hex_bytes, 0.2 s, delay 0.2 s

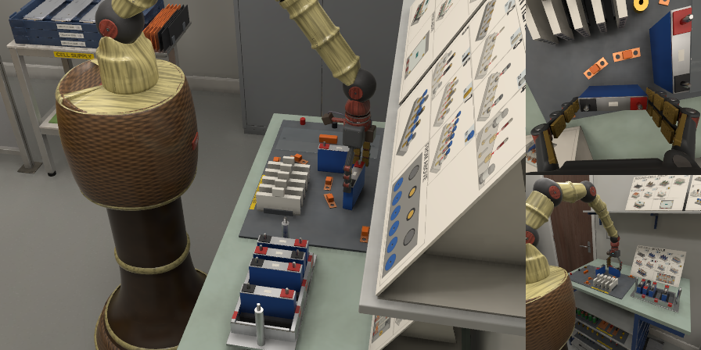R 200 1057 1408, -1 100 0, 38 0 92, 119. Base. Camera 1136, -3 59 80, 100 4 0

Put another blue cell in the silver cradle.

8037C56A98017EB7C72CA800800800
